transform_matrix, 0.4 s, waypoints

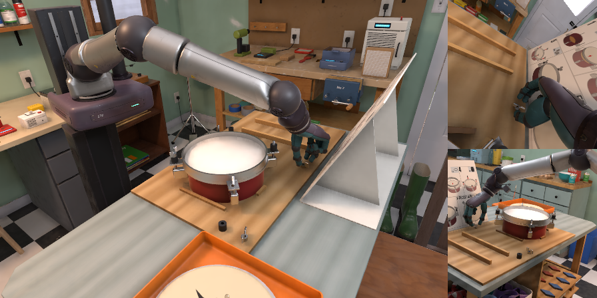R 687 295 35, 0 0 -100, 14 99 0, 25, tips 15 27 124, 24 67 125, 7 67 125, -10 40 66, -21 39 60. Base. Camera 1039 -318 469, -64 58 -50, 69 72 -5
matrix: -0.991 0.137 0.001 0.687 0.137 0.991 -0.002 0.295 -0.002 -0.001 -1.000 0.035; gripper: 0.025; thumb: 0.015 0.027 0.124; index: 0.024 0.067 0.125; middle: 0.007 0.067 0.125; ring: -0.010 0.040 0.066; little: -0.021 0.039 0.060
base: 0.000 0.000 0.000

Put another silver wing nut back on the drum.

matrix: -0.991 0.137 0.003 0.687 0.137 0.991 -0.001 0.296 -0.003 -0.001 -1.000 0.030; gripper: 0.020; thumb: 0.015 0.031 0.124; index: 0.024 0.063 0.125; middle: 0.007 0.062 0.125; ring: -0.010 0.040 0.065; little: -0.021 0.039 0.059
